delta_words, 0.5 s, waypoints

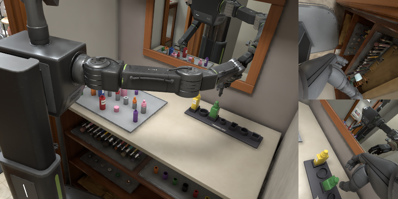R 395 619 1033, 0 100 0, 18 0 98, 40, tips 12 13 104, 20 65 105, 6 66 105, -8 34 53, -18 33 49. L -426 907 940, 90 -22 37, -25 -97 3, 81, tips 13 10 103, 18 -89 104, 3 -90 105, -11 -90 102, -24 -88 86. Base. Camera 1621, 4 56 83, 100 -8 0

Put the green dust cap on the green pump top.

R left 69 up 95 away 12 ccw 6 close 1t500500500i500499500m500500500r500500502l500500500 L right 0 tipaway 0i500500500 B500500500
